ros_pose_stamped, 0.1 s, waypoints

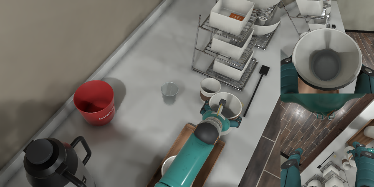R 304 13 371, 0 0 -100, 0 100 0, 126, tips 0 -75 146, 12 74 147, -12 74 147. L 490 216 157, 58 -55 -60, -69 -72 -1, 101, tips 0 59 147, 12 -61 150, -12 -59 147. Camera 28 553 1016, 58 -6 -81, -19 -98 -7
right_pose: {position: {x: 0.3041, y: 0.0129, z: 0.3706}, orientation: {x: 0.001, y: 1.000, z: 0.000, w: 0.000}}
right_gripper: {position: 0.1261}
right_thumb: {thumb_x: 0.0000, thumb_y: -0.0749, thumb_z: 0.1456}
right_index: {index_x: 0.0115, index_y: 0.0736, index_z: 0.1467}
right_middle: {middle_x: -0.0115, middle_y: 0.0736, middle_z: 0.1467}
left_pose: {position: {x: 0.4900, y: 0.2158, z: 0.1568}, orientation: {x: 0.829, y: -0.334, z: 0.418, w: 0.165}}
left_gripper: {position: 0.1014}
left_thumb: {thumb_x: 0.0000, thumb_y: 0.0587, thumb_z: 0.1466}
left_index: {index_x: 0.0115, index_y: -0.0609, index_z: 0.1496}
left_middle: {middle_x: -0.0115, middle_y: -0.0588, middle_z: 0.1468}

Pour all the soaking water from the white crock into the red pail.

right_pose: {position: {x: 0.3037, y: 0.0128, z: 0.3706}, orientation: {x: 0.001, y: 1.000, z: 0.000, w: 0.000}}
left_pose: {position: {x: 0.4968, y: 0.2471, z: 0.1632}, orientation: {x: 0.841, y: -0.302, z: 0.424, w: 0.148}}
left_gripper: {position: 0.0867}
left_thumb: {thumb_x: 0.0000, thumb_y: 0.0286, thumb_z: 0.1459}
left_index: {index_x: 0.0115, index_y: -0.0518, index_z: 0.1516}
left_middle: {middle_x: -0.0115, middle_y: -0.0268, middle_z: 0.1468}
